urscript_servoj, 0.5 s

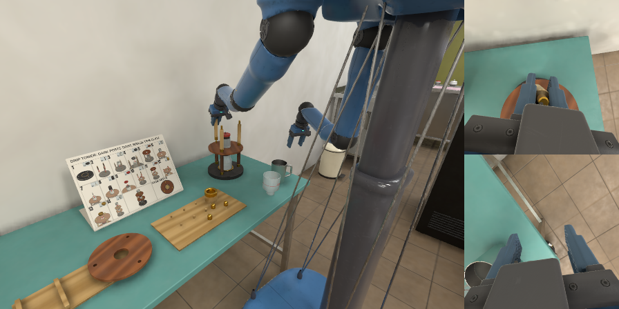R joints 26 -1 105 2 -89 -8, 447 -386 166, 25 -8 -97, -30 -95 0, 65. L joints -24 49 43 -7 -61 14, 761 -55 278, 52 -10 -85, -19 -98 0, 19. Torso joints 759. Base. Camera -312 683 662, 71 -57 -41, -62 -78 1
servoj([0.4532, -0.0203, 1.8410, 0.0349, -1.5587, -0.1457]) # right
rq_move(79) # right
servoj([-0.4121, 0.8558, 0.7528, -0.1274, -1.0666, 0.2522]) # left
rq_move(204) # left
set_torso([0.759])
set_base([0.000, 0.000, 0.0000])

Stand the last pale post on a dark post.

servoj([-0.4122, 0.8612, 0.7019, -0.1308, -1.0203, 0.2586]) # left
rq_move(255) # left
